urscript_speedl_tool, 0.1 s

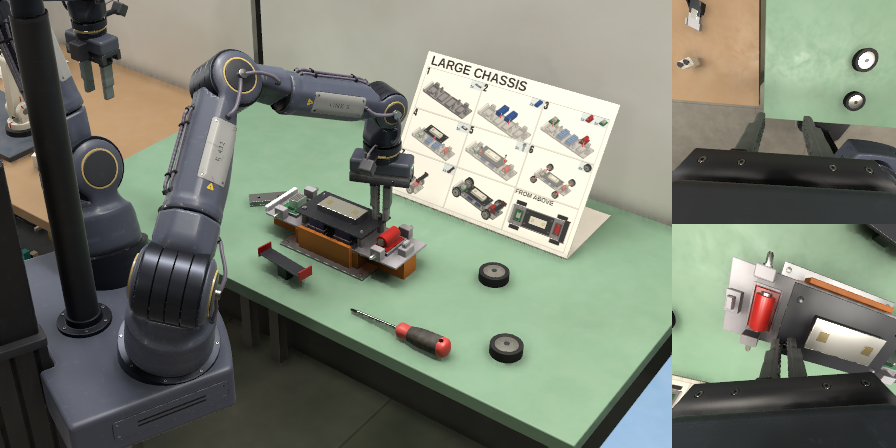R 73 1014 1606, 0 100 0, -97 0 25, 8. L -491 884 1879, 0 100 0, 79 0 -62, 48. Base. Camera 1101, -1 54 84, 100 1 0

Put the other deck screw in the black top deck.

speedl(in_tool([-0.002, 0.002, 0.000, -0.02, 0.00, 0.38]), a=5) # right
rq_move(202) # right
speedl(in_tool([0.000, 0.000, 0.000, 0.00, 0.00, 0.00]), a=5) # left
rq_move(143) # left
set_base([0.000, 0.000, 0.00])
